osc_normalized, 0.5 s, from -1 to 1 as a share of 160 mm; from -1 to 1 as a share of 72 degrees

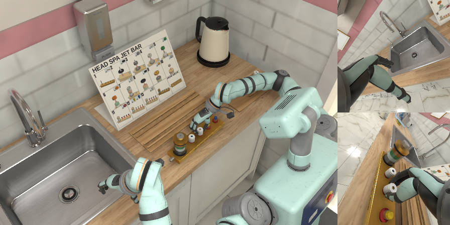R 481 -6 51, -1 -1 -100, 43 90 -2, 19, tips 12 24 104, 20 56 105, 5 55 105. L 356 478 272, 0 1 -100, -91 -42 -1, 81, tips 13 10 103, 18 -89 104, 3 -90 105. Base. Camera -88 690 1118, 50 -46 -73, -68 -73 -1

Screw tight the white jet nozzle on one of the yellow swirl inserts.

[0.011, 0.006, -0.002, -0.002, -0.003, -0.830, 0.91, 0.005, 0.007, -0.002, 0.000, 0.000, 0.000, 0.000, 0.000, 0.000, 0.000, 0.000, 0.000, 0.000, 0.000, 0.000, -1.00, 0.000, 0.000, 0.000, 0.000, 0.000, 0.000, 0.000, 0.000, 0.000, 0.000, 0.000, 0.000]
